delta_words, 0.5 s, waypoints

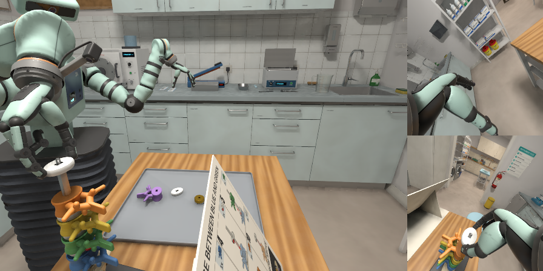R -208 152 289, 36 93 -9, -28 1 -96, 25, tips 13 14 105, 13 66 106, 5 37 56. L -101 196 1156, 0 100 0, -98 0 -19, 81, tips 13 10 103, 18 -89 104, 3 -90 105. Base. Camera 1305, 0 37 93, 100 1 0

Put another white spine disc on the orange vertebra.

R down 6 close 15t500504500i500495500m500500500 L right 0 B500500500
